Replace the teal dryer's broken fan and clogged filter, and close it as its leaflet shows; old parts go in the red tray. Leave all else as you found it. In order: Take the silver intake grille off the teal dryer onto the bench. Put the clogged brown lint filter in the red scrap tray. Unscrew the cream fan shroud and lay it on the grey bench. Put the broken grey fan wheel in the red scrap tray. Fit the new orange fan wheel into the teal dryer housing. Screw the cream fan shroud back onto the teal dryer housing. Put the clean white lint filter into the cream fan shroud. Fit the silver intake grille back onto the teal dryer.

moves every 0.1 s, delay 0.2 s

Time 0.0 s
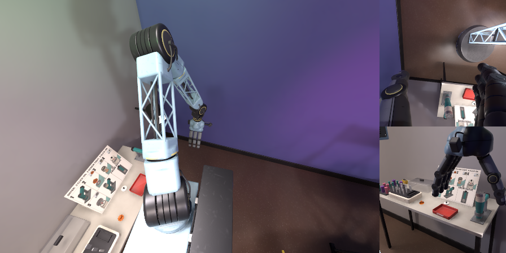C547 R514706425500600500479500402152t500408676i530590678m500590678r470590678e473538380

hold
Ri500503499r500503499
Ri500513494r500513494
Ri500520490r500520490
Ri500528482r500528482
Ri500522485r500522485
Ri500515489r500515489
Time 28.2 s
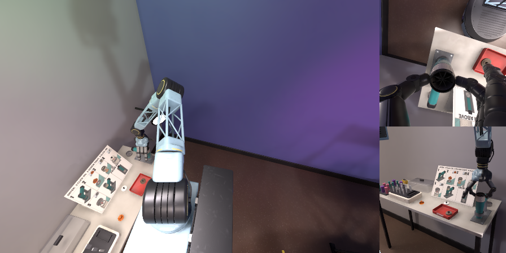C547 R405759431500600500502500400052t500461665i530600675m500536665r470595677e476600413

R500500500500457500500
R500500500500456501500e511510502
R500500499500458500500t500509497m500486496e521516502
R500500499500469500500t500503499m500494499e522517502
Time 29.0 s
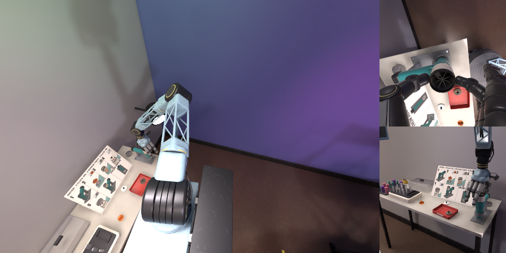C547 R405759431500600500585500448055t500459666i530600675m500537666r470595677e486609414

Rt500497505m500502505
Rt500494509i500507496m500502509r500509496
Rt500491509i500514491m500507509r500517491
R500499500500509500500t500494505i500518488m500506506r500521487
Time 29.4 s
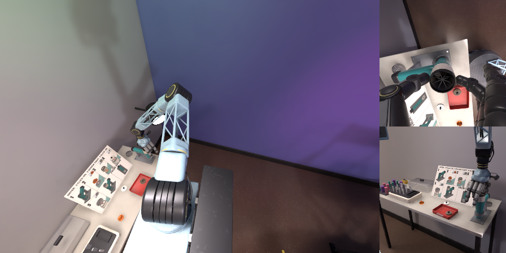C547 R405760431500600500585500448059t500458670i530600675m500540670r470595677e486609414

R500499500500520500500i500517488r500518487
R499500499500533500500i500512491m500502501r500514489e482484498
R500500499500541500500i500507494r500510492e462467494
R500499500500546500500e445457489
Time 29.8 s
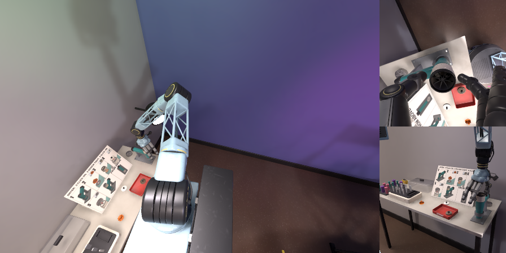C547 R405760431500600500575500434074t500450677i530619662m500547678r470616664e485609414

R500499501500548500500i500502498e446462487
R500499501500549500500r500501499
R501499501500549500500i500501499
R501499500500549500500
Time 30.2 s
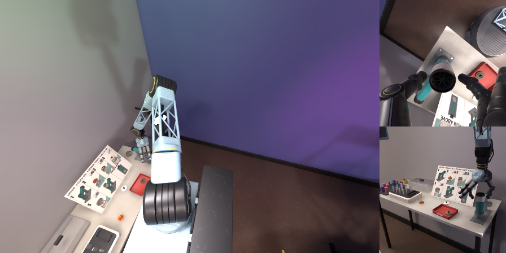C547 R405760431500600500519500402074t500450676i530624658m500548678r470624657e468595411

R499499499500550500500
R499499499500551499500e478491492
R500500499499553499500
R501500500499554500500
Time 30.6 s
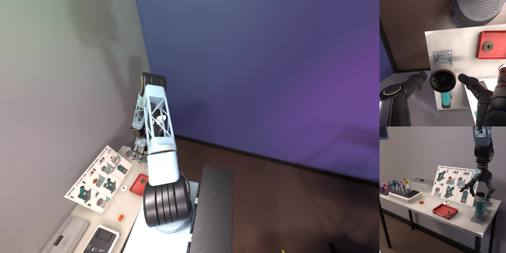C547 R405760431499600501450500413074t500450676i530625657m500548678r470625657e457589407

R500500500500556500500
R500500499500557500500
R500500499500558500500
R501500500500558500500
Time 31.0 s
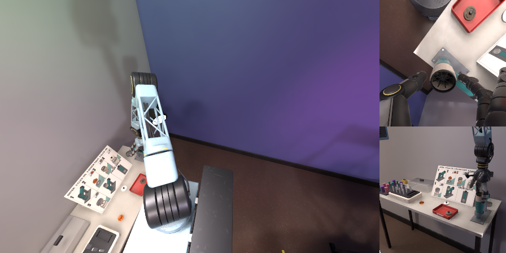C547 R405760431500600500404500473074t500450676i530625657m500548678r470625657e447586404

R500499500500558500500
R499499500500558500500
R500499499500558499500
R500500500500558499500
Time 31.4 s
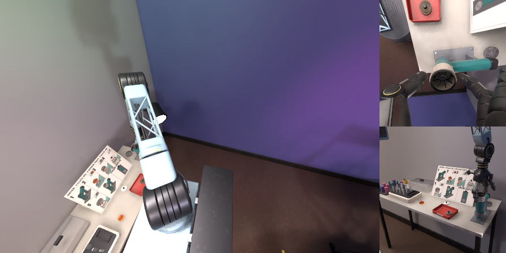C547 R405759431499600500415499553074t500450676i530625657m500548678r470625657e437583399

R500500500500559500500
R500500500500559500500
R501500499500558500500
R499500499500558500500
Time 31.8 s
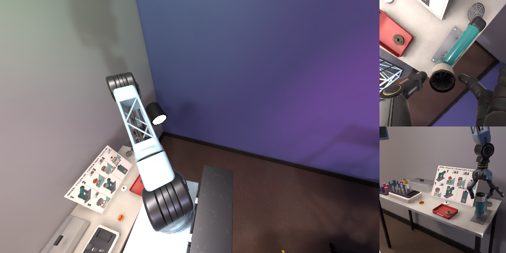C547 R405759431500600500482500598074t500450676i530625657m500548678r470625657e428583394

R500500499500558500500
R500500500500558500500
R500500500500558500500e479503487
R499500499500558499500
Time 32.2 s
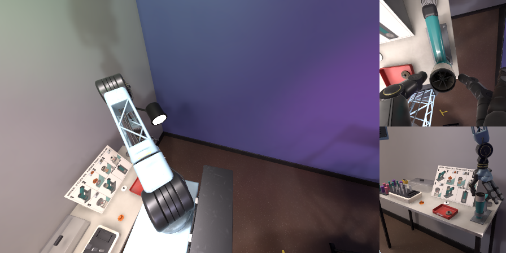C547 R405759431500600500561500580074t500450676i530625657m500548678r470625657e419583389

R500500500500558499500
R499500500500558500500
R500500500501558500500e477507484
R501500500500556499500
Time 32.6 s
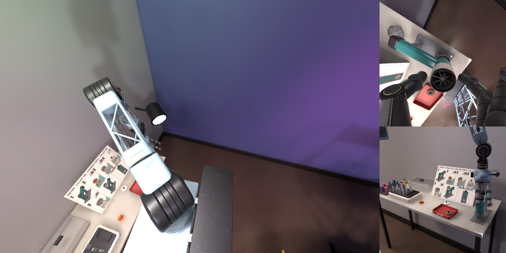C547 R405760431500600500600500509074t500450676i530625657m500548678r470625657e410585383

R500500500500551499500t500502498m500498498
R499500500500535500500t500505493m500495493
R500500500501519500500t500508488m500492488
Rt500510484m500490485
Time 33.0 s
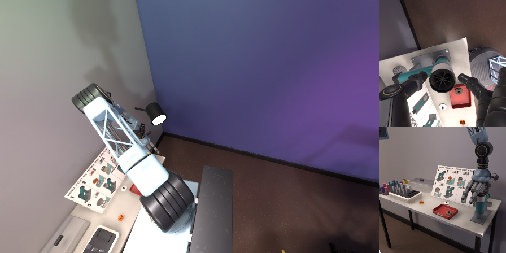C547 R405760431500600500579500438071t500451676i530625657m500546677r470625657e401588376

R500500499500501500500t500511487m500490488
Rt500509491m500498498
Rt500508501i500497502m500492501r500497502
Rt500508506i500494505m500483498r500493506
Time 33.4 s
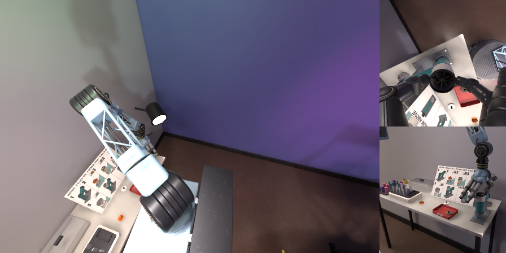C547 R405760431500600500572500431054t500460662i530625657m500537663r470625657e399589375

R500498499500494500500t500513504i500493506m500473492r500493506
R500500500500483500500t500514501i500492506r500492506
R500501500500469500500t500516495i500492506m500475488r500492506
R500501500500456500500t500516493i500492506m500475487r500492506
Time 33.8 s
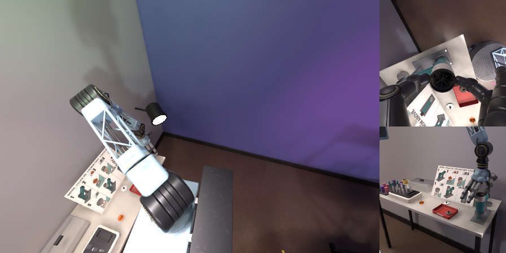C547 R405759431500600500576500435052t500461667i530619662m500536666r470619662e399589375

R500501500500447499500i500492505r500492505
R500500500500444499500i500492505m500475488r500492505
R500500499500444499500i500492505r500492505
R500499499500444499500t500515495i500492505m500475489r500492505e524494516
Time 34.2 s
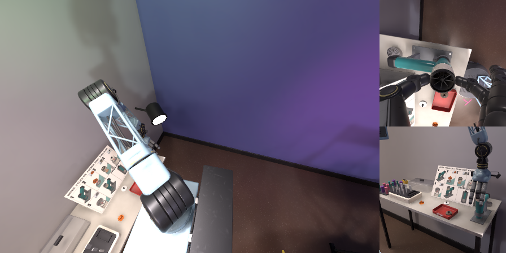C547 R405760431500600501600500492051t500462665i530609669m500536664r470609669e405586380

R500499499499444499500i500492505r500492505
R500499499499444500500
R500499499500445500500
R501499499500445500500
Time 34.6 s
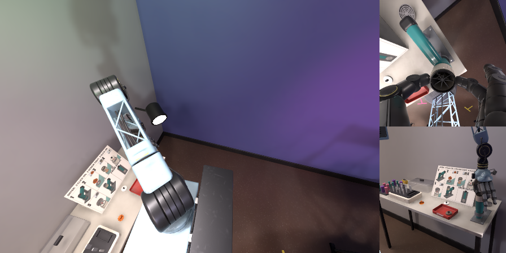C547 R405760431500600500576500565051t500461665i530600674m500536664r470600674e415584386

R501499499500445500500
R501499499500445500500
R501499499500445500500
R501499499500444500500
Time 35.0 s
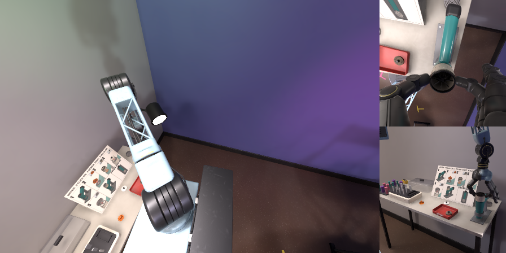C547 R405760431500600500507500600051t500461665i530598676m500536664r470598676e423583391

R501499499500444500500
R501499499500445500500
R501499499500445500500
R501499499500445501500
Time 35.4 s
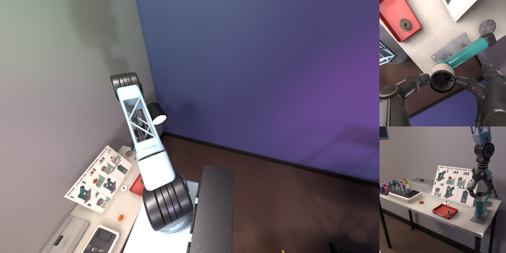C547 R405760431500600500434500575051t500461665i530598676m500536664r470598676e431583396

R501498499500445501500
R501498500500445501500
R501499500500444500500
R501498500500444500500t500516495i500500499m500476490r500501499
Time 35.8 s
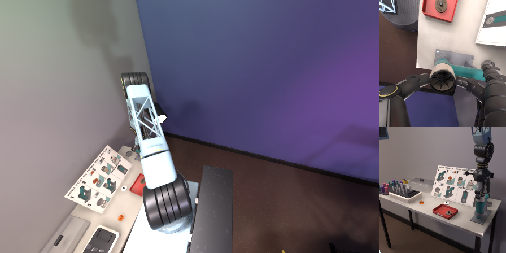C547 R405759430500600500400500507051t500461665i530598676m500536664r470598676e439584400

R501498500500445501500
R501499500500447501500e531509512
R501498500500448501500i500497501r500498500
R500498500500449500500
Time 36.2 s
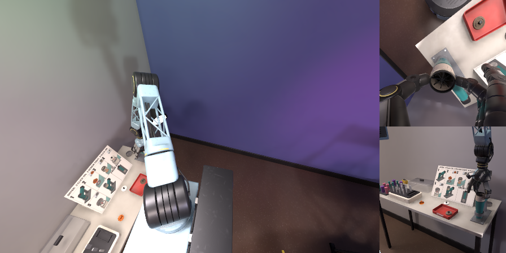C547 R405759431500600500425500434051t500461665i530597675m500536664r470598675e449586404

R500498500500450500500r500497501
R500498500500451500500
R500498500499451501500
R500498500499452501500e525512507
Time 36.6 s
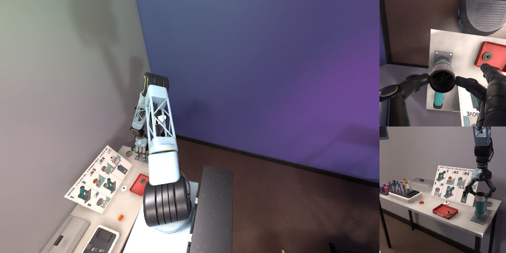C547 R405759431501600501487501401051t500461665i530595676m500536664r470596676e459590408

R500498500500453500500e526514507
R500499499500454500500e537523509
R500499499499454500500e551536511
R500498500499458500500e555541509
